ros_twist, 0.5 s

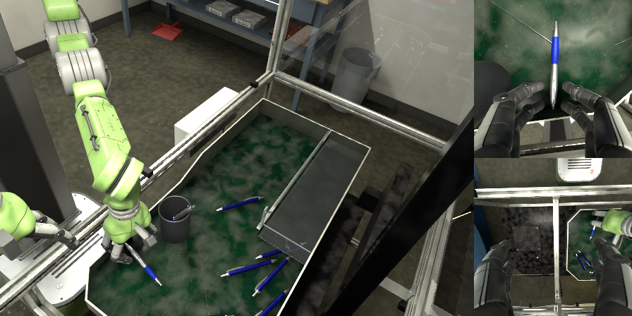R 572 -276 1108, 0 0 -100, 0 100 0, 126, tips 18 -74 147, 18 74 147, -18 74 147, -18 -74 147. L 545 -67 858, 0 0 -100, -20 -98 0, 28, tips 18 22 147, 18 -22 147, -18 -22 147, -18 22 146. Camera 906 -329 1593, -32 63 -71, 83 54 11

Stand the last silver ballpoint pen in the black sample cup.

right_twist: {linear: {x: 0.000, y: 0.000, z: 0.000}, angular: {x: 0.00, y: 0.00, z: 0.00}}
right_gripper: {position: 0.126}
right_thumb: {thumb_x: 0.000, thumb_y: 0.000, thumb_z: 0.000}
right_index: {index_x: 0.000, index_y: 0.000, index_z: 0.000}
right_middle: {middle_x: 0.000, middle_y: 0.000, middle_z: 0.000}
right_ring: {ring_x: 0.000, ring_y: 0.000, ring_z: 0.000}
left_twist: {linear: {x: 0.000, y: -0.002, z: -0.011}, angular: {x: 0.00, y: 0.00, z: 0.00}}
left_gripper: {position: 0.028}
left_thumb: {thumb_x: 0.000, thumb_y: 0.000, thumb_z: 0.000}
left_index: {index_x: 0.000, index_y: 0.000, index_z: 0.000}
left_middle: {middle_x: 0.000, middle_y: 0.000, middle_z: 0.000}
left_ring: {ring_x: 0.000, ring_y: 0.000, ring_z: 0.000}
